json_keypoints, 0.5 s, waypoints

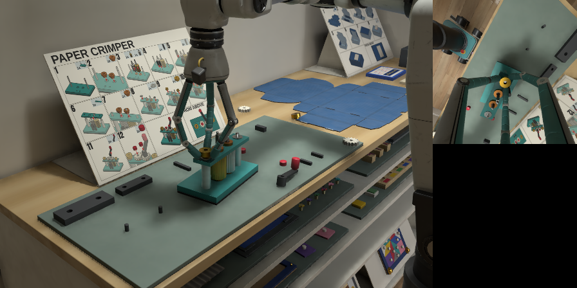R 435 108 108, 1 2 -100, 100 9 2, 24, tips 0 -18 199, 18 6 200, -15 11 199. Base. Camera -152 692 485, 63 -66 -40, -72 -69 -1
{"arm": {"points": [433.1, 105.7, 228.3, 412.9, 105.9, 108.0, 456.6, 110.0, 108.7], "thumb": [0.0, -17.5, 198.8], "index": [17.8, 6.1, 199.8], "middle": [-15.2, 10.9, 199.3]}, "base": [0.0, 0.0, 0.000]}

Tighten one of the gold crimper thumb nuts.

{"arm": {"points": [437.3, 104.0, 227.6, 427.3, 81.5, 107.1, 445.9, 131.9, 108.1], "thumb": [0.0, -23.4, 198.9], "index": [20.6, 11.7, 199.8], "middle": [-19.2, 12.9, 199.3]}, "base": [0.0, -0.1, 0.000]}
